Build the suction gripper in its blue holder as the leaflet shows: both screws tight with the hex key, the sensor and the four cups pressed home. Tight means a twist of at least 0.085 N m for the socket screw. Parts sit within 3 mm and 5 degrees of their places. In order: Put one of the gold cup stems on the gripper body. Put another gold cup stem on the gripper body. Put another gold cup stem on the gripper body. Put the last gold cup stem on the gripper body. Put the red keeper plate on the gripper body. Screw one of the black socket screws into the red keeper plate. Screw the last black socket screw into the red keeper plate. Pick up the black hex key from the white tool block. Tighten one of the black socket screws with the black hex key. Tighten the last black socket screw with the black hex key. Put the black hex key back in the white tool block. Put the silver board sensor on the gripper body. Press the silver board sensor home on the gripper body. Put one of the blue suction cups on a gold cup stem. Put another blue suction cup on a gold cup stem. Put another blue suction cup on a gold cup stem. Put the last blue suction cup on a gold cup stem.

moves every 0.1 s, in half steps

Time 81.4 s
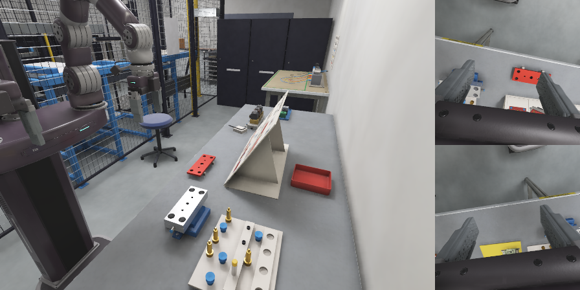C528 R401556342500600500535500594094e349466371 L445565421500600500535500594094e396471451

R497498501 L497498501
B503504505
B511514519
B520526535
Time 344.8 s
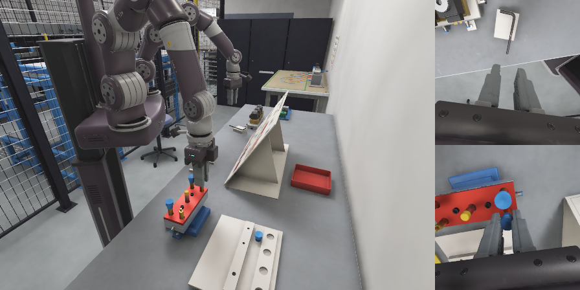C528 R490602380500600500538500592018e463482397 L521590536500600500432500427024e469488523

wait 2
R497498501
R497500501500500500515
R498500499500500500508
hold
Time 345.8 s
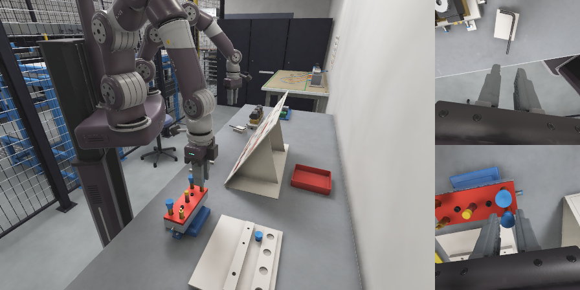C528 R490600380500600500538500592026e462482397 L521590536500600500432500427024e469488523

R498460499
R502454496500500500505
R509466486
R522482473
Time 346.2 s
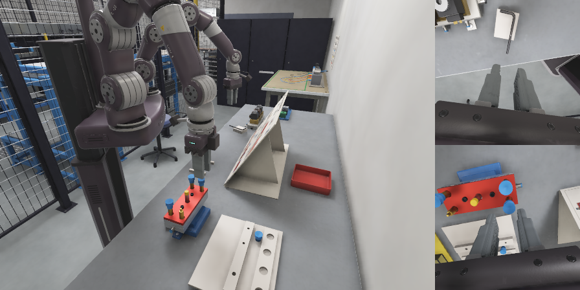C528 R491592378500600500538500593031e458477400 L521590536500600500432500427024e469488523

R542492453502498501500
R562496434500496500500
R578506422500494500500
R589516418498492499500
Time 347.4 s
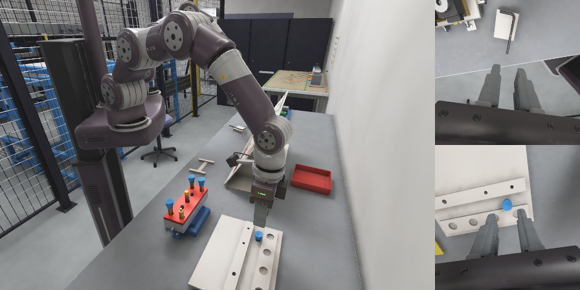C528 R529607350499600500538500592031e485505380 L521590536500600500432500427024e469488523

hold
hold
R497508501
R497524501
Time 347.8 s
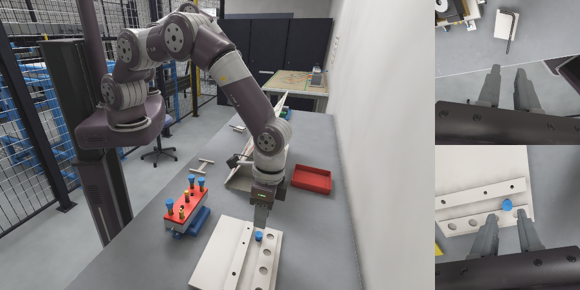C528 R529609350499600500538500592031e485505380 L521590536500600500432500427024e469488523

R497540501501500498500
R497548501
R497546501
R497542503
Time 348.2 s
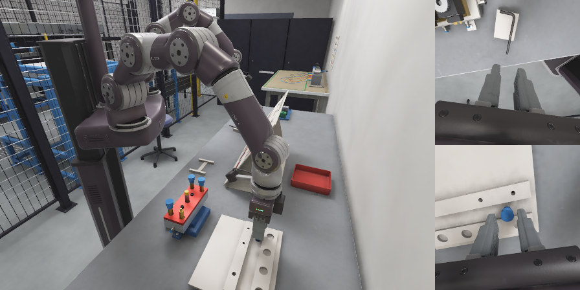C528 R529619350500600500538500592031e487512378 L521590536500600500432500427024e469488523

R497532503
R497520501
R497508501
hold
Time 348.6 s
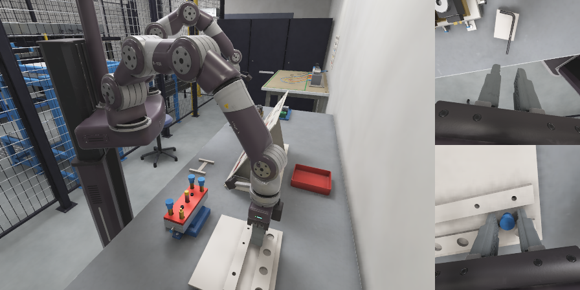C528 R529623350500600500538500592031e489516377 L521590536500600500432500427024e469488523

hold
R499498502498500499469
hold
hold
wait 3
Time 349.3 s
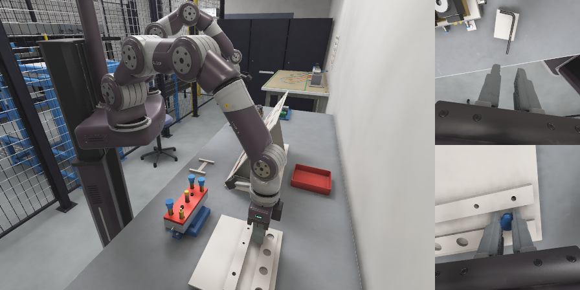C528 R529623350500600500538500592018e489515377 L521590536500600500432500427024e469488523

R497484501
R497466501
R497438501
R497416503
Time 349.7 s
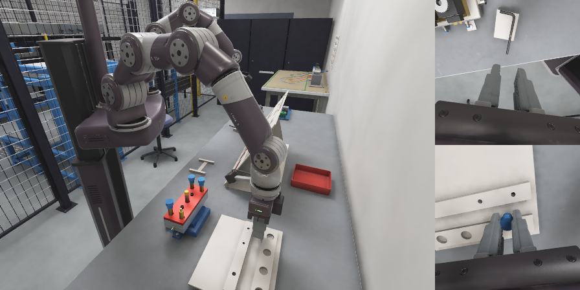C528 R529619350500600499538500592018e487510379 L521590536500600500432500427024e469488523

R492412503
R487422505502500501500
R472442507
R455458512502498501500
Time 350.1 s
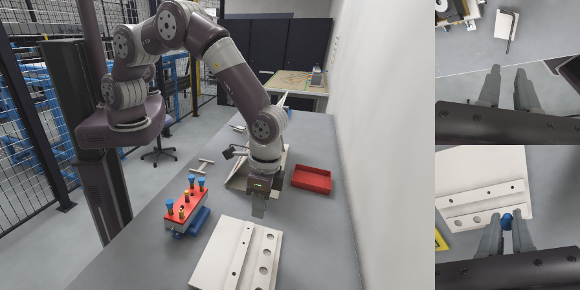C528 R526600351501600500538500592018e481499382 L521590536500600500432500427024e469488523

R428460513
R403454514
R383454510499500502500
R377460505499500502500
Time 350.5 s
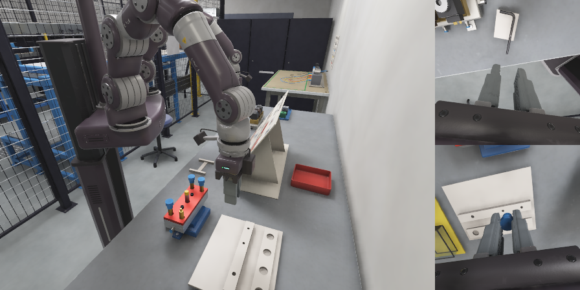C528 R507592353502600499537500593018e467486386 L521590536500600500432500427024e469488523

R377474503
R386490502
R411500503
R435506503501502503500
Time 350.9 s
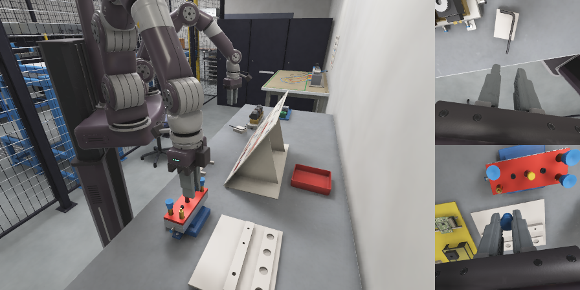C528 R484589354502600499537500593018e454479389 L521590536500600500432500427024e469488523

R459516503
R478526501501500503500
R489528499
R496524500
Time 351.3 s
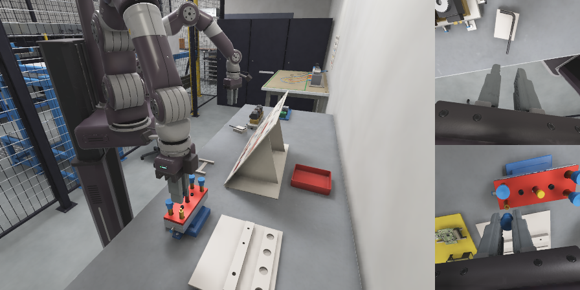C528 R479594354500600500538499593018e453480386 L521590536500600500432500427024e469488523

R497514503
R497502501
hold
hold
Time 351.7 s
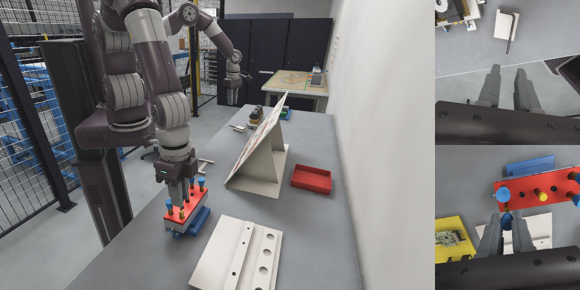C528 R479596354500600500538500593018e454481386 L521590536500600500432500427024e469488523

hold
R497502501
R497506501
R497506501
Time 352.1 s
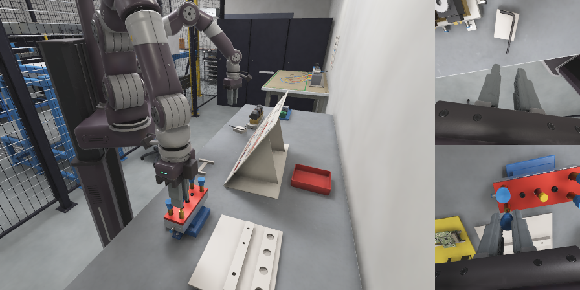C528 R479597354500600500538500593018e454482385 L521590536500600500432500427024e469488523

R497506501
R497508501
R498508499
R498506499
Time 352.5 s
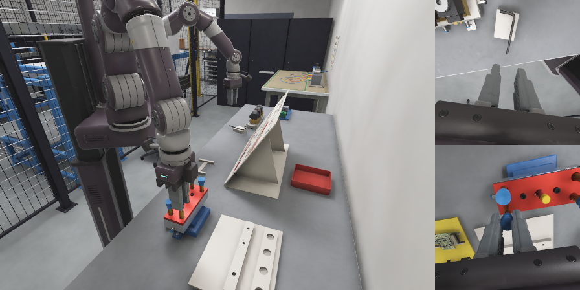C528 R479599354500600500538500593018e455483384 L521590536500600500432500427024e469488523

R497506501
R497504501
R497504501
R499504502
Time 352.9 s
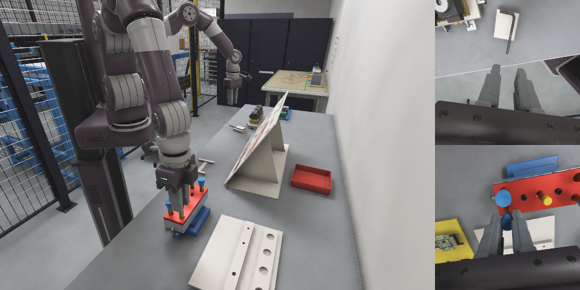C528 R478600354500600500538500593018e456484383 L521590536500600500432500427024e469488523

R500504500
R498506499
R497508501
R497508501
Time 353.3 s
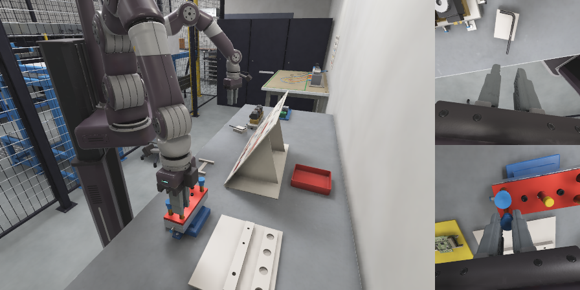C528 R479602354500600500538500593018e456485382 L521590536500600500432500427024e469488523

R497504501
hold
R499502502
hold
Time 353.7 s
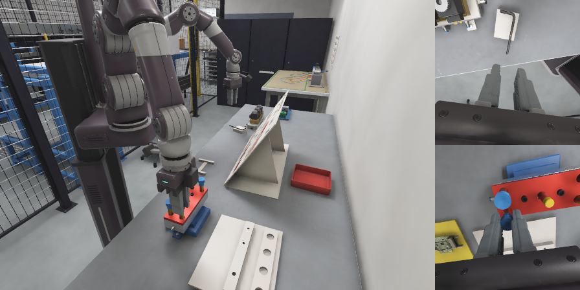C528 R479602354500600500538500593018e457485382 L521590536500600500432500427024e469488523

hold
hold
R497500501
R497498501
hold
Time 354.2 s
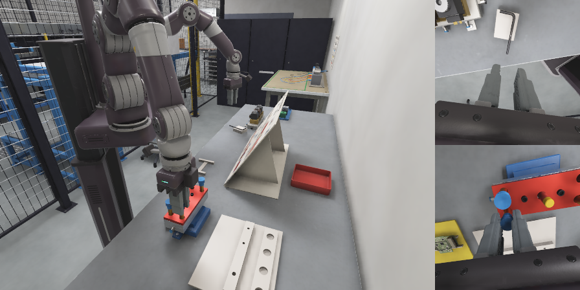C528 R479602354500600500538500593018e456485382 L521590536500600500432500427024e469488523

hold
R497496501
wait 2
R498498499
R498498499500500500515
R497498501500500500508
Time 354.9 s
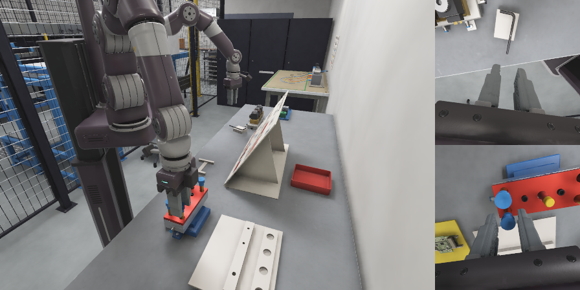C528 R479602354500600500538499592031e456485382 L521590536500600500432500427024e469488523

hold
hold
R499496502
R499484502
R497468501
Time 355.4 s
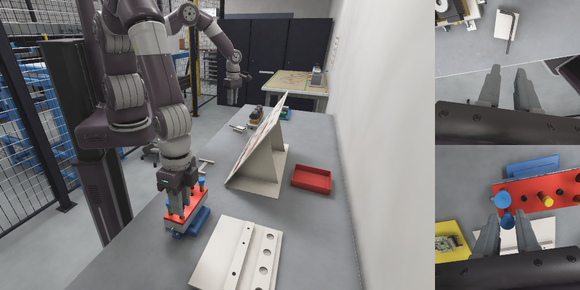C528 R479601354500600500538500593026e456484383 L521590536500600500432500427024e469488523

R492440507
R486416516500500500514
R480412524
R478424527
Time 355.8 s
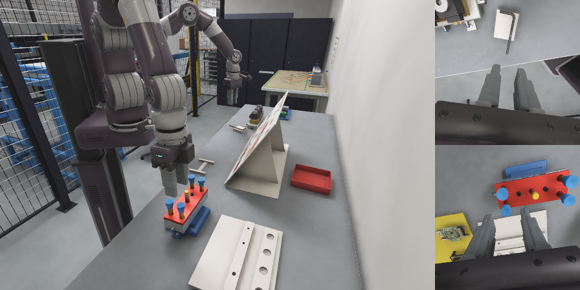C528 R476585356501600500538500593040e448475393 L521590536500600500432500427024e469488523

R483446523
R489468515
R493484506
hold
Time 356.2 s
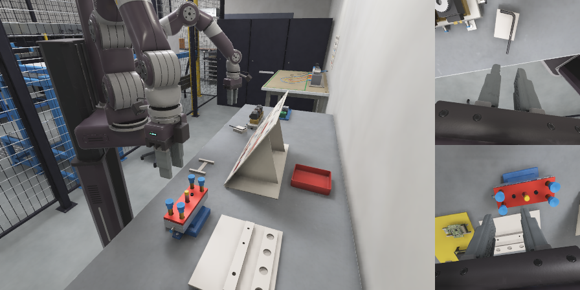C528 R474577360500600500538500593040e444472399 L521590536500600500432500427024e469488523

hold
R497500501500500500500
hold
hold
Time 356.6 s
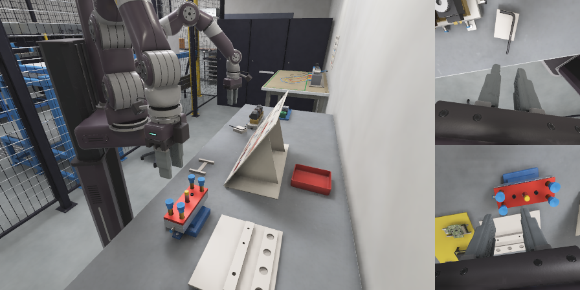C528 R474577360500600500538500593040e444472399 L521590536500600500432500427024e469488523

hold
hold
hold
hold
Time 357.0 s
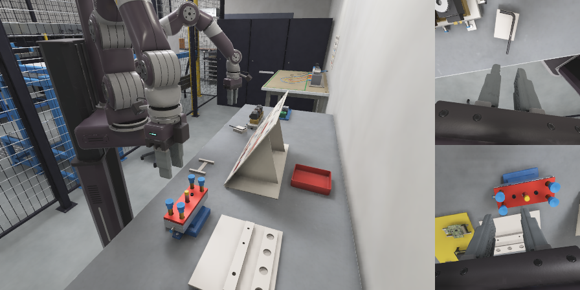C528 R474577360500600500538500593040e444472399 L521590536500600500432500427024e469488523

done
